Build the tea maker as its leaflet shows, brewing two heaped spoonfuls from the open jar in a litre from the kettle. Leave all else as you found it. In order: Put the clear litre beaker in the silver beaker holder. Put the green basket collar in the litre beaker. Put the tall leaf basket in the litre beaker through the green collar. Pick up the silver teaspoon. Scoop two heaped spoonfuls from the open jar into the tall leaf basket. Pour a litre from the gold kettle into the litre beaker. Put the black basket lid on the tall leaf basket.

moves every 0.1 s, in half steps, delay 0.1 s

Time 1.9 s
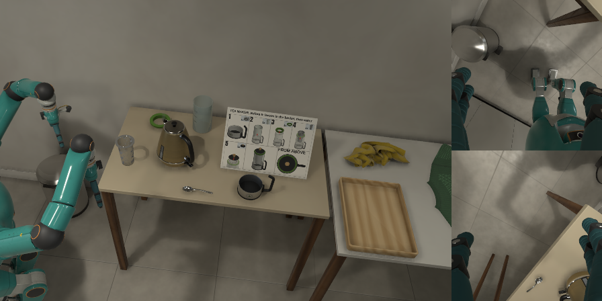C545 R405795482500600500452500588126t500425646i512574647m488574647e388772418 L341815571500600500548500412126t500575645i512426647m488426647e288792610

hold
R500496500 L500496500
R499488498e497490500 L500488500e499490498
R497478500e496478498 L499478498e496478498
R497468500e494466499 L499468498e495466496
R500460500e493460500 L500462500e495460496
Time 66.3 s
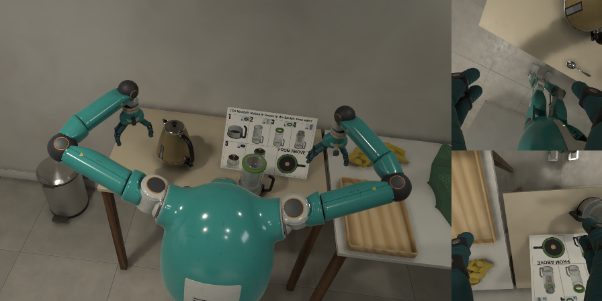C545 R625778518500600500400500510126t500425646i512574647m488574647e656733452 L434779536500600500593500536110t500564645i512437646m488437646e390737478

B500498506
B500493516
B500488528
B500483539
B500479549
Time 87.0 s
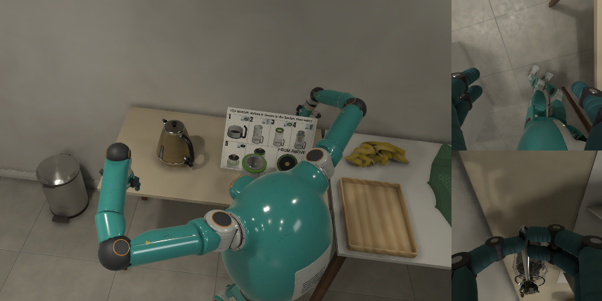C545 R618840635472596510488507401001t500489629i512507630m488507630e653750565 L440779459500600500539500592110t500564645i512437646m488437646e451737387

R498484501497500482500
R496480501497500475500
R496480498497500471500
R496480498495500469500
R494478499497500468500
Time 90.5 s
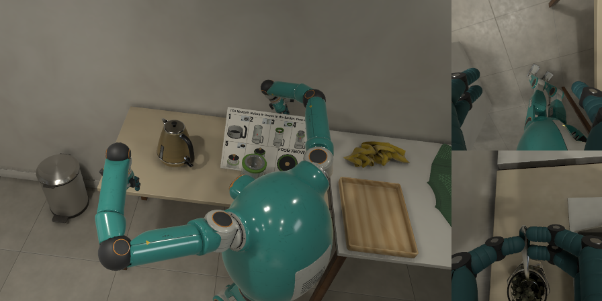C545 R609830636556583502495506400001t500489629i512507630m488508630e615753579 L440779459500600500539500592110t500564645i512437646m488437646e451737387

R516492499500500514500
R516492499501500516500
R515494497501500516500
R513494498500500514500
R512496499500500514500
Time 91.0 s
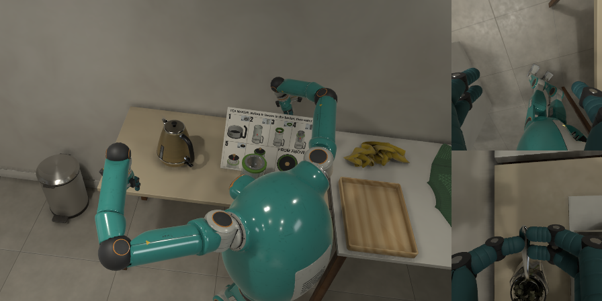C545 R613828635545589503494507400001t500489629i512507630m488507630e625749577 L440779459500600500539500592110t500564645i512437646m488437646e451737387

R509500499502500513500
R509504499502500513500
R509504499501500516500
R509506499501500516500
R509506499500500514500
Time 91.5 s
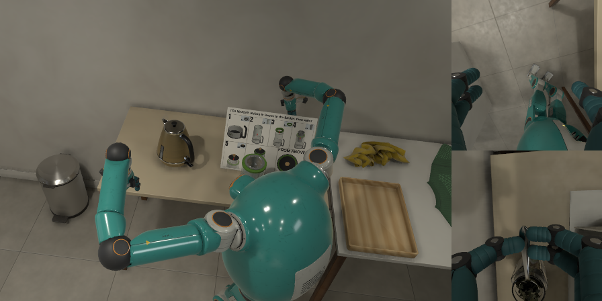C545 R615828635532595504493507400001t500489629i512507630m488507630e633747574 L440779459500600500539500592110t500564645i512437646m488437646e451737387

R507506500500500514500
R504506499503500515500
R506508498503500515500
R504508499500500514500
R506508501500500514500
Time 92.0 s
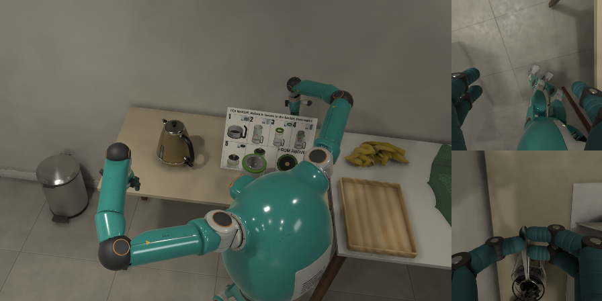C545 R616831635519598506492508401001t500489629i512507630m488507630e640747572 L440779459500600500539500592110t500564645i512437646m488437646e451737387

R504508499501500516500
R506508498503500515500
R504508499502500513500
R504510499500500514500
R504510499501500516500
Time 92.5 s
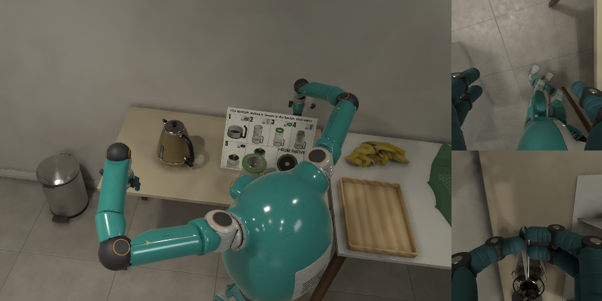C545 R617833635506600507491508401001t500489629i512507630m488507630e645747569 L440779459500600500539500592110t500564645i512437646m488437646e451737387

R502510499501500516500
R502510499501500516500
R501510502501500516500
R504510502501500516500
R503508500501500516500
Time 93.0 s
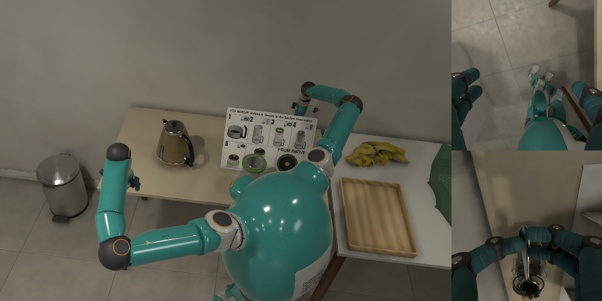C545 R617836635492599508490507401001t500489629i512507630m488508630e650748567 L440779459500600500539500592110t500564645i512437646m488437646e451737387

R503508500501500516500
R502510499501500516500
R502510499501500516500
R502510499503500515500
R503508500502500513500
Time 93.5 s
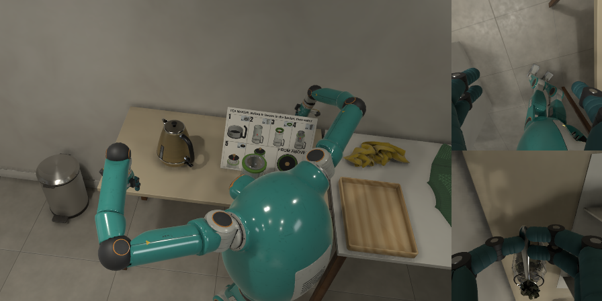C545 R617838635477597510489507401001t500489629i512507630m488508630e653750566 L440779459500600500539500592110t500564645i512437646m488437646e451737387

R502504499
hold
hold
hold
hold
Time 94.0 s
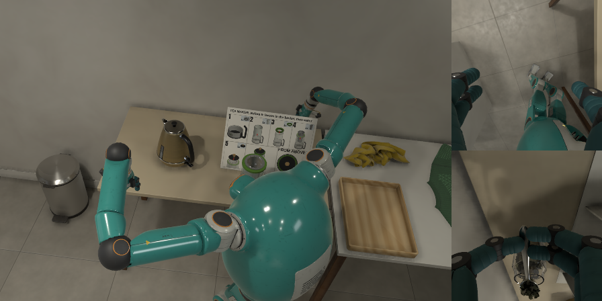C545 R618839635473596510489507401001t500489629i512507630m488508630e654750565 L440779459500600500539500592110t500564645i512437646m488437646e451737387

R494484499
R486464498500498500500
R481442494500494500500
R479430490500490500500
R479426490500490500500
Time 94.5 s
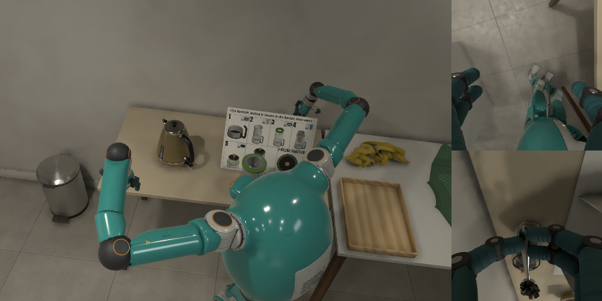C545 R614830634473596510492508401001t500489629i512507630m488508630e655748564 L440779459500600500539500592110t500564645i512437646m488437646e451737387

R480426492500488500500
R479422490500486500500
R478418489500484500500
R480420482499484498500
R483426475497482500500
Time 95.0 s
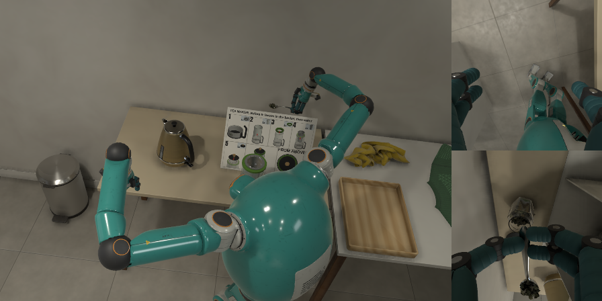C545 R609809631472596507504508400001t500489629i512507630m488508630e657743561 L440779459500600500539500592110t500564645i512437646m488437646e451737387

R484428470498480501500
R483430465500478500500
R484436455499476498500
R481444448499474498500
R480454440499472498500
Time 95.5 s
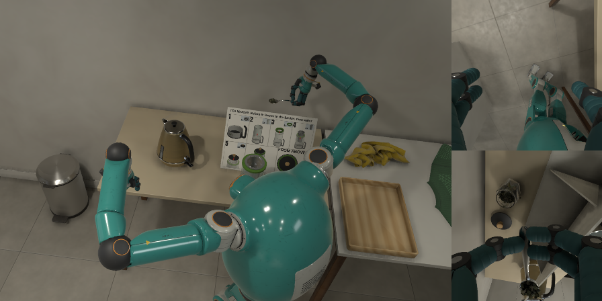C545 R604790621472596500524507403001t500489629i512507630m488508630e659739558 L440779459500600500539500592110t500564645i512437646m488437646e451737387

R477462436497472500500
R474472431498474501500
R470484426500474500500
R469492427499474498500
R467500428497474500500
